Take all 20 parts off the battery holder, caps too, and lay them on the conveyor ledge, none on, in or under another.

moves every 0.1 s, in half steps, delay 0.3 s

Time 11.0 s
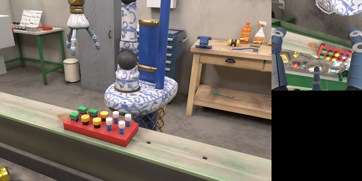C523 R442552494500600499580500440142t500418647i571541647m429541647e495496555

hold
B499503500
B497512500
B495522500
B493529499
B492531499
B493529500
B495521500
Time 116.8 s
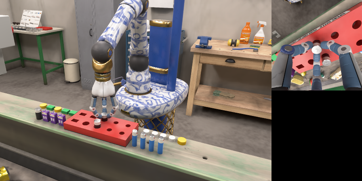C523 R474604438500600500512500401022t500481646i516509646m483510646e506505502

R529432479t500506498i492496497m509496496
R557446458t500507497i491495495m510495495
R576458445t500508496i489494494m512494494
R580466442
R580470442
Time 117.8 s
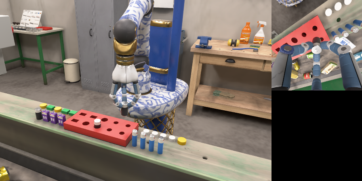C523 R497583421500600500512500401021t500482645i516509645m483509646e512506499

R583498439
R583506439
R580524444
R571546451
R543572468
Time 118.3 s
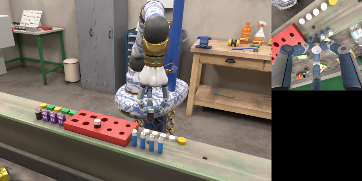C523 R519579405500600501512501401021t500482645i516509645m483509646e521516485

R519592485
R505592497
R500578500
R498552502
R498528502
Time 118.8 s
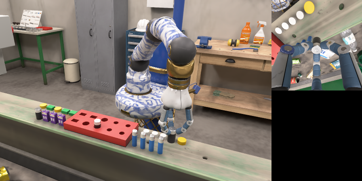C523 R534594394500600501512501401021t500482645i516509645m483509646e527529474

R500510502
hold
hold
Rt500506498i492496497m509495496
R498500500t500502499i497499499m503498499
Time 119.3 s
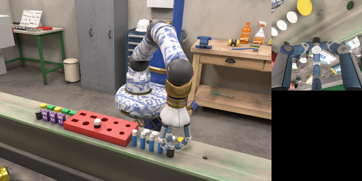C523 R534606394500600500512500401020t500482645i516509645m483509645e527530473

Rt500499500i501500500m499500500
R498502500t500499500i501501500m499501500
Rt500498500i501501500m499501500
R500500502t500498500i502501500m498501500
R500494502t500495500i504503500m496502500
R500484500i505503500m496503500
R498456500t500496501
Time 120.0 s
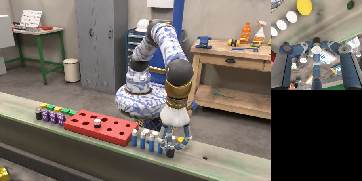C523 R534606394500600500512500401025t500480646i518510646m482510646e527530473

R491432504m498502501
R462434519i501501501
R430454533e477456534
R413474540
R408486543
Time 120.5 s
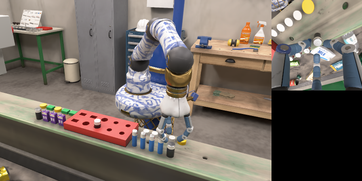C523 R533596395500600500512500401036t500474647i523513646m477513646e526528475

R406496545
R403500547
R406504545
R406506545
R406510545
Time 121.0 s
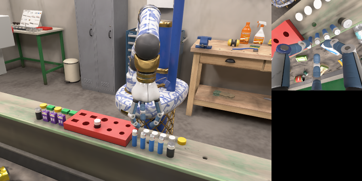C523 R509592406500600500512499401037t500473647i523513647m477514647e518516485

R408512543
R408516543
R410518544
R421524538
R439526529
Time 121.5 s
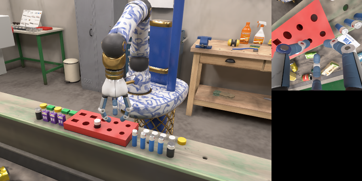C523 R484594418500600500512500401037t500473647i523513647m477514647e509510492

R466518516
hold
hold
hold
hold
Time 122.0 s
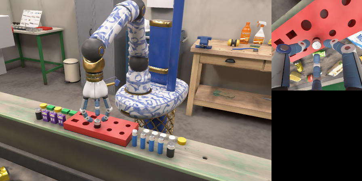C523 R468600425500600500512500401037t500473647i523513647m477514647e502510494

R498516498t500503500i497498500m503498500e506506491
R498530498t500509500i492496500m508495500
R498526498t500505499i497498499m503498499
R500512500t500505498i493496497m506496497
R500504502t500508497i489494495m510494495
